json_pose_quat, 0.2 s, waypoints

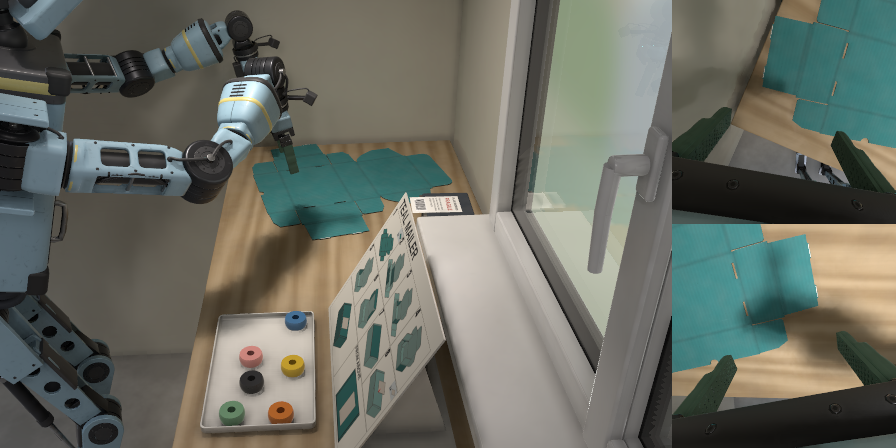R 594 -35 188, 18 -2 -98, -13 -99 0, 110. L 648 378 187, 18 -3 -98, -13 -99 1, 110. Base. Camera 152 -1449 876, 32 80 -51, 93 -38 -2
{"right": {"position": [0.594, -0.035, 0.188], "rotation": [0.006, 0.994, -0.064, 0.093], "gripper": 0.110}, "left": {"position": [0.648, 0.378, 0.187], "rotation": [0.009, 0.994, -0.064, 0.092], "gripper": 0.110}, "base": [0.000, 0.000, 0.000]}

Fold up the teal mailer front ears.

{"right": {"position": [0.595, -0.035, 0.169], "rotation": [0.006, 0.994, -0.064, 0.094]}, "left": {"position": [0.648, 0.378, 0.168], "rotation": [0.007, 0.993, -0.064, 0.095]}}
